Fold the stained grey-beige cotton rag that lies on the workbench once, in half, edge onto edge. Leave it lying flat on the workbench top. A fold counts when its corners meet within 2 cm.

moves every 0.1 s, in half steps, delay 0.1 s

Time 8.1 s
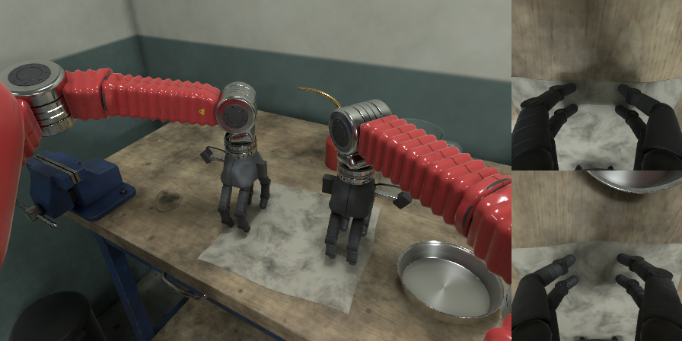C534 R538625367500600500456500410060t518462647i518537647m482537647r482462647e563566289 L491625391500600500545500590060t518538647i518462647m482462647r482538647e409555387

R499502499 L499502499
Ri500501500m500501500
hold
Rt500502500i500498500m500498500r500502500 Lt500498500i500502500m500502500r500498500
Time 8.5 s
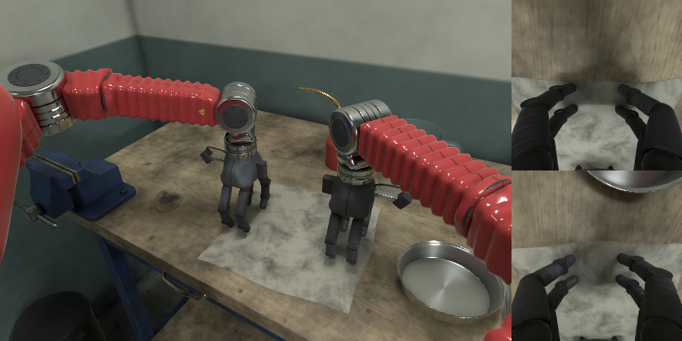C534 R538625367500600500456500410060t518462647i518537647m482537646r482462647e563566289 L491625391500600500545500590060t518538647i518462647m482462647r482538647e409555387

Rt500505500i500495500m500495500r500505500 Lt500495500i500505500m500505500r500495500
Rt500505500
Rt500505500i500495500m500495500r500505500 Lt500495500i500505500m500505500r500495500
Rt500505500i500495500m500495500r500505500 Lt500495500i500505500m500505500r500495500
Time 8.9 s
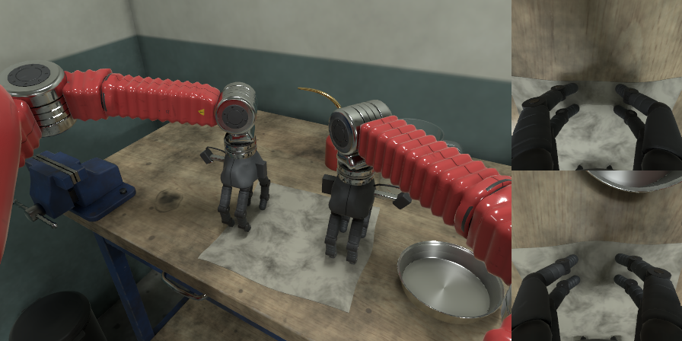C534 R538625367500600500456500410051t518467647i518534646m482534646r482466647e563566289 L491625391500600500545500590052t518533647i518466646m482466647r482535647e409555387

Rt500505500i500495500m500495500r500505500 Lt500495500i500505500m500505500r500495500
Rt500506500i500495500m500495500r500505500 Lt500495500i500505500m500505500r500495500
Rt500506500i500495500m500495500r500505500 Lt500495500i500505500m500505500r500495500
Rt500506500i500495500m500495500r500505500 Lt500495500i500505500m500505500r500495500
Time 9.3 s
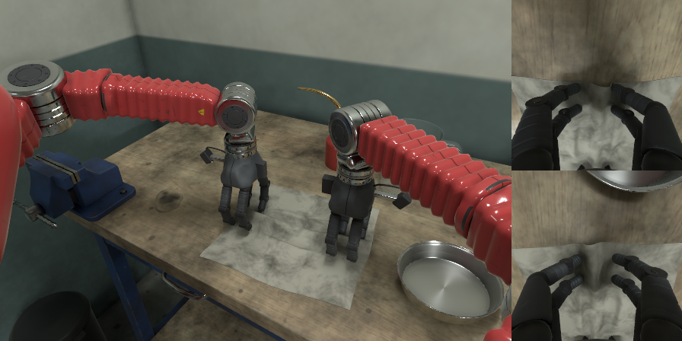C534 R538625367500600500456500410041t518472647i518530646m482530646r482470647e563566289 L491625391500600500545500590042t518528647i518470646m482470647r482530647e409555387

Rt500506500i500495500r500505500 Lt500495500i500505500m500505500r500495500
Rt500506500i500495500m500496500r500505500 Lt500495500i500505500m500505500r500495500
Rt500506500i500496500m500496500r500505500 Lt500495500i500504500m500505500r500495500
Rt500506500i500496500m500496500r500505500 Lt500495500i500504500m500505500r500495500
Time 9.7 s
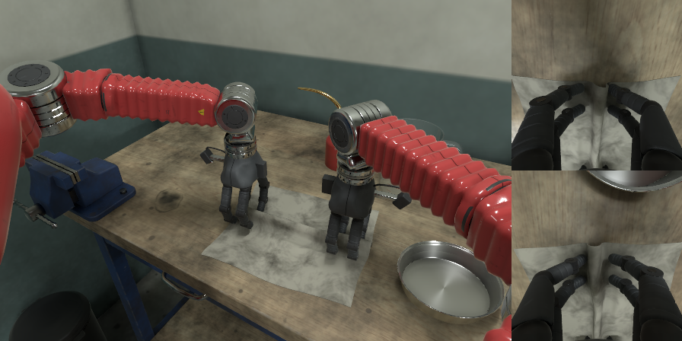C534 R538625367500600501456501410027t518480647i518524646m482525646r482476647e563566289 L491625391500600500545500590030t518521647i518476646m482476647r482524647e409555387

Rt500506499i500496500m500496500r500505500 L499502499t500495500i500504500m500505500r500495500
Rt500506499i500496500m500496500r500505500 Lt500495500i500504500m500505500r500495500
Rt500505500i500496500m500496500r500505500 Lt500495500i500504500m500505500r500495500
Rt500504500i500496500m500496500r500505500 Lt500495500i500504500m500505500r500495500
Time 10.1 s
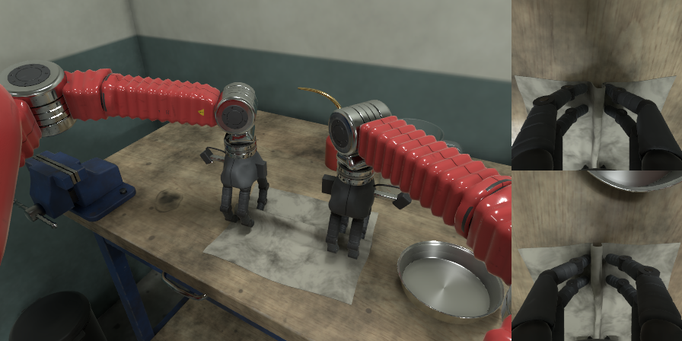C534 R538625367500600501456501410017t518487646i518520646m482521646r482481646e563566289 L491625391500600500545499590021t518516647i518479646m482480646r482519647e409555387

Rt500504500i500496500m500496500r500504500 Lt500495500i500504500m500505500r500495500
Rt500505500i500496500r500504500 Lt500495500i500504500m500505500r500495500
Ri500496500m500497500r500504500 Lt500495500m500504500r500495500
Rt500504500i500496500m500497500r500504500 Lt500496500i500504500m500504500r500495500
